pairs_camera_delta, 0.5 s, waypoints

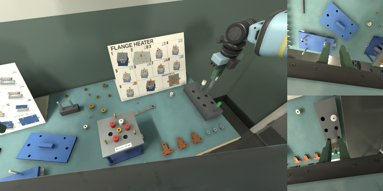R 333 -87 618, 1 63 78, 94 -28 21, 19. L -431 100 387, 0 64 77, 94 -26 21, 26. Base. Head -7 50. Camera 613, 0 -64 -77

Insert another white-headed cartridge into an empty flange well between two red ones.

R: position x=-105 y=+16 z=-69 rotation rx=-0.2 ry=+0.1 rz=-0.1 grip=-19 | L: position x=+0 y=+0 z=+0 | base forward=+0 left=+0 turn_left=+0.0
